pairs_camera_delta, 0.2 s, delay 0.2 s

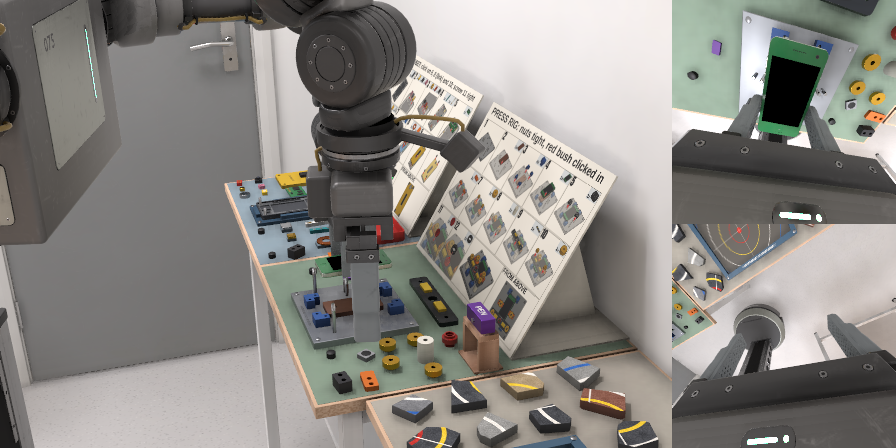R 26 59 776, 5 92 39, -2 39 -92, 110. L 11 58 1421, 5 92 39, 25 36 -90, 58. Base. Camera 699, -5 -92 -39

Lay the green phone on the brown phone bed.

R: position x=+0 y=-1 z=+0 rotation rx=+0.0 ry=+0.0 rz=-0.1 | L: position x=-1 y=+43 z=+10 rotation rx=+0.1 ry=+0.3 rz=-0.1 grip=-10 | base forward=+0 left=+0 turn_left=+0.0
